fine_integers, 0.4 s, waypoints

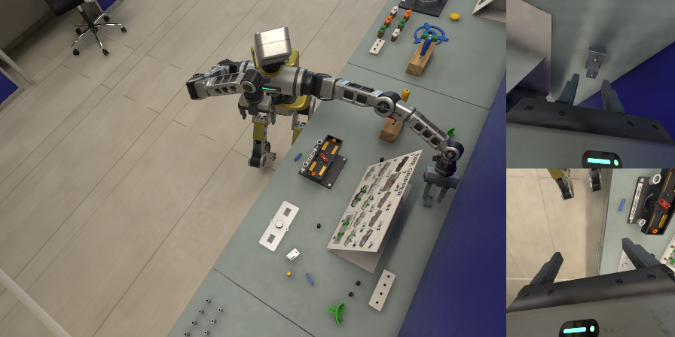R 339 36 304, 0 0 -100, 0 100 0, 110. L 395 747 56, 53 -1 -85, 4 100 1, 42. Base. Camera 1030 374 1316, -41 -25 -88, -30 94 -13
33888,3562,30398,4,31414,10,11000,39477,74677,5602,532,25788,-46,4180,0,0,0

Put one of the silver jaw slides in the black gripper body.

33960,3590,30384,7,31413,9,11000,39352,74578,3186,695,25771,-127,4180,-44,2,0
